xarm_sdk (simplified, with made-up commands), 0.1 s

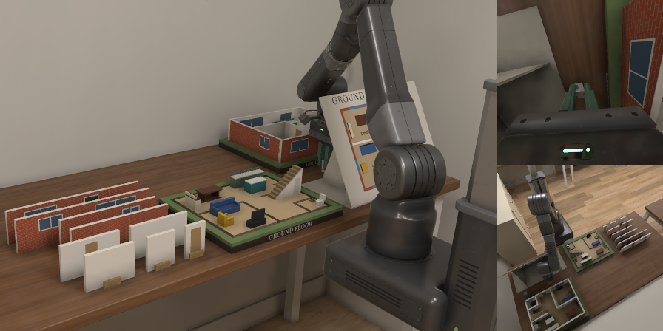R 498 -224 830, -1 0 -100, 99 -11 -1, 15. Base. Camera -667 1121 1460, 70 -63 -35, -65 -76 6
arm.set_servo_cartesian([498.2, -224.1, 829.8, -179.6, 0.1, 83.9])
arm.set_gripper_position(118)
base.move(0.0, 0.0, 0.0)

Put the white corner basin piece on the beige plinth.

arm.set_servo_cartesian([499.0, -223.8, 839.8, -179.7, 0.1, 83.9])
arm.set_gripper_position(43)
base.move(0.0, 0.1, 0.0)
